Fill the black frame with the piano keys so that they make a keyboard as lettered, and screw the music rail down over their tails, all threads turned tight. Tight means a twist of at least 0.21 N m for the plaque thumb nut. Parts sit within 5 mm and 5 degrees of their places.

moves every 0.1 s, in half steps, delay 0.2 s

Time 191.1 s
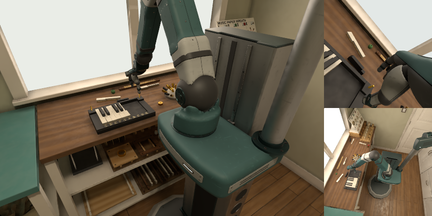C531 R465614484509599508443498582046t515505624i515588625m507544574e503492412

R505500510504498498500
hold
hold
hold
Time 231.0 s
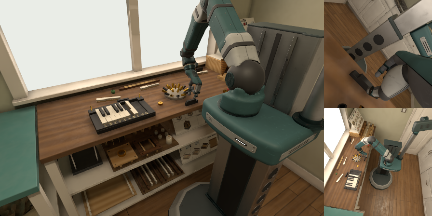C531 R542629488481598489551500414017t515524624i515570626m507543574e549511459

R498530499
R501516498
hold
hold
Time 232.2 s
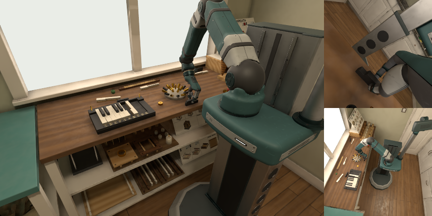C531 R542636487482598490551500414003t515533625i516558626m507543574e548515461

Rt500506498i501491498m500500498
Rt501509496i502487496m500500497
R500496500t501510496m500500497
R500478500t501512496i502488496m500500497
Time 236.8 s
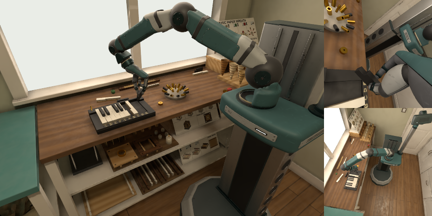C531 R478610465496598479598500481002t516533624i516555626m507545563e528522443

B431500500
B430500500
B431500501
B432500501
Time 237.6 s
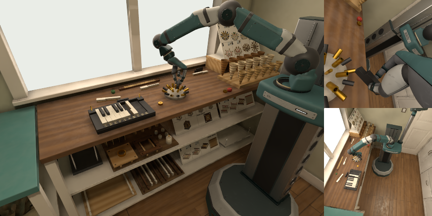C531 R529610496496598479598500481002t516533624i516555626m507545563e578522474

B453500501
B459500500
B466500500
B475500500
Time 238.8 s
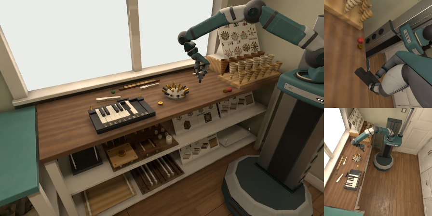C531 R557610512496598479598500481002t515533624i516556626m507545563e603522489

R510570504499502494500
R511576502500502496500
R511572502499502497500
R508564503499502497500t502511496
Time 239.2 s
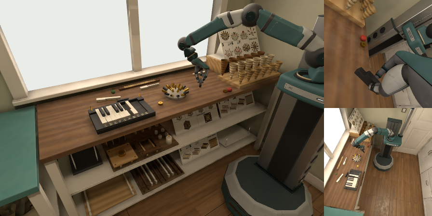C531 R558622513498598478598497480002t515533624i516556626m507545563e600530491

R503550502
R500534500t502509497i501492497
R501516498t500503499i500497499
Rt500499500i500501500
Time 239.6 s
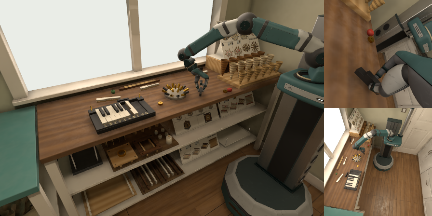C531 R560634513500598478598496479002t516533624i516556626m507545563e598537492

R500500500t500497500i500503500
Rt500495500i500505500
Rt500491500i499512499m500499505
Rt500494500i499509499m500499504
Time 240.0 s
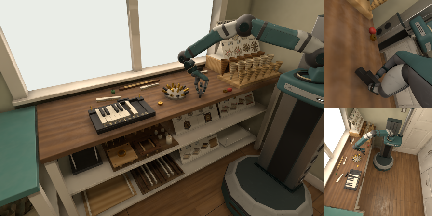C531 R560636513499598478598496479005t516531624i516558626m507545563e598537492

Rt499499500m500499508
R500496500t500502500i500501500
R500478500m500501504
R500454500t500493500i500507500m500500502
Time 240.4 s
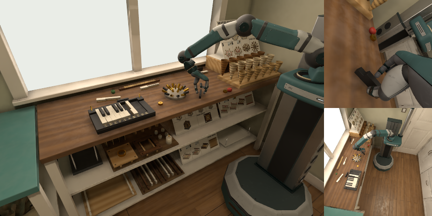C531 R560636513499598478598496479015t515525624i515568625m507543569e598537492

R500430500t500481500i500519500m499500502
R500416500t500471500i500529500
R500422500i500523500m500500502
R501440498
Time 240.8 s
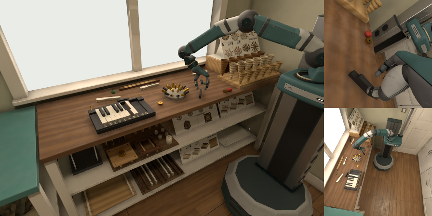C531 R560624513499598479598496479031t515516625i515579625m506543573e601528491

R500468500
Rt500498500
hold
hold
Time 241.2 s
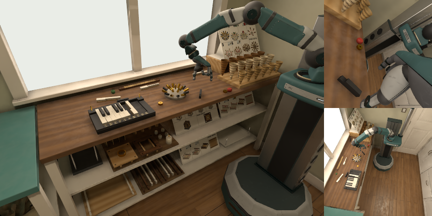C531 R560613513499598479598496479058t515497624i515597625m507543574e603524490

hold
B505500500
B515500500
B526500500
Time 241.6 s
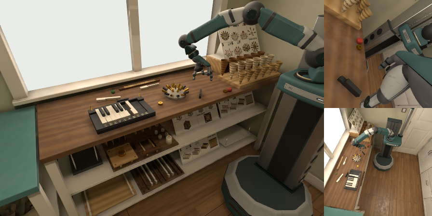C531 R559614513499598478598496479059t515496624i515597625m507543574e602524490

B535500500
B544500500
B552500500
B558500500
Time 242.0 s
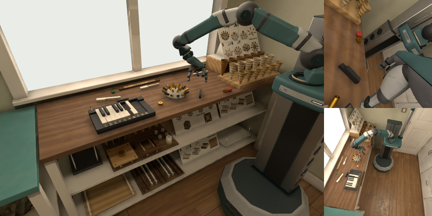C531 R547614505499598478598496479059t515496624i515597625m507543574e589524482

B563500500
B566500500
B567500500
B567500500
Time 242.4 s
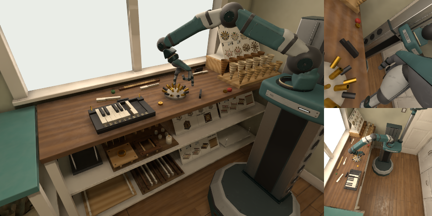C531 R524614491499598478598496479059t515496624i515597625m507543574e566524468

B564500500
B560500500
B555500500
B549500500
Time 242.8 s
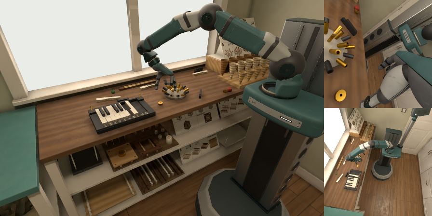C531 R499614476499598478598496479059t515496624i515597625m507543574e542524453

B540500500
B530500500
B520500500
B510500500
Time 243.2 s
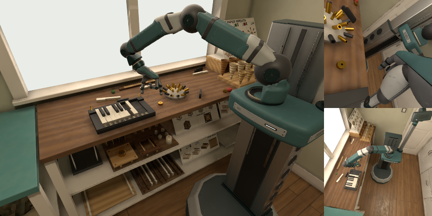C531 R484614467500598478598496479059t515496624i515597625m507543574e527524444

hold
hold
hold
hold
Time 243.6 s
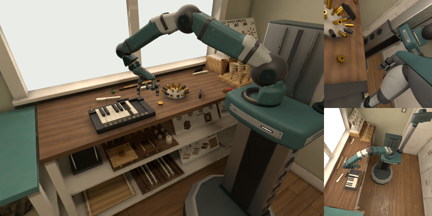C531 R482614466499598478598496479059t515496624i515597625m507543574e525524443

hold
hold
R528500515495492518500
R555502532493480541500
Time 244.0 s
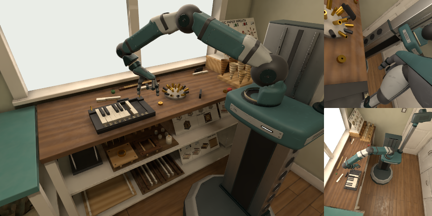C531 R482614466499598478598496479059t515496624i515597625m507543574e525524443

R577498543495472553500
R584498546501468555500
R586500544508464555500
R586500544515460552500
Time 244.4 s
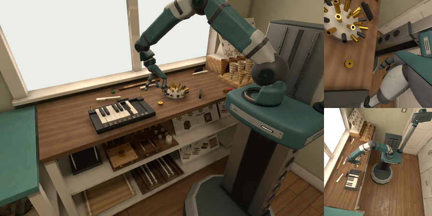C531 R496614475470591472595531497059t515496624i515597625m507543574e542503445

R586500544522458547500
R586502544531458541500
R584502546537458535500
R584500546544458528500
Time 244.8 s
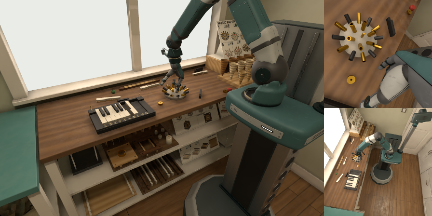C531 R515614486447580472574559532059t515496624i515597625m507543574e562489442

R585500549549458519500
R587500550553458510500
R585500549556462502500
R583500548558464494500
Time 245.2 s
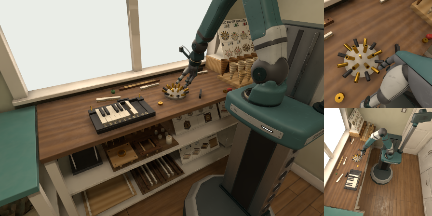C531 R532614496443580483548550572059t515496624i515597625m507543574e574484440

R582498547558468487500
R578504545557472481500
R570528539554476477500
R560552533545482477500
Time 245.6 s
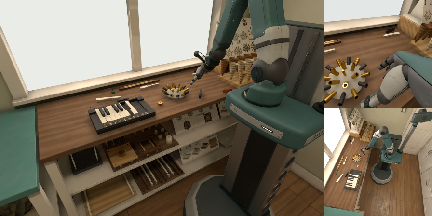C531 R550614506452587505528510595059t515496624i515597625m507543574e580485444

R538566522530490483500
R519566512514496492500
R507542504
R502516501
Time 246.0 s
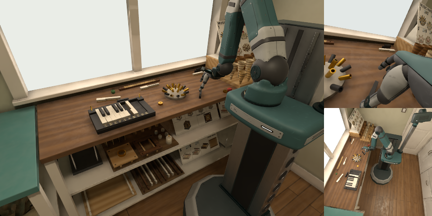C531 R558626511461589522519484597059t515496624i515597625m507543574e579497463

R500502500500500500500
R500500500
R502504501
R504520500501502503500
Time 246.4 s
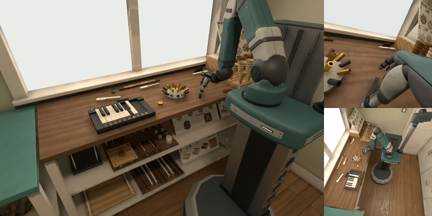C531 R559628512461589522519484597059t515496624i515597625m507543574e579499465

R506536499502504504500
R506540499501504503500
R503532499
R501518498
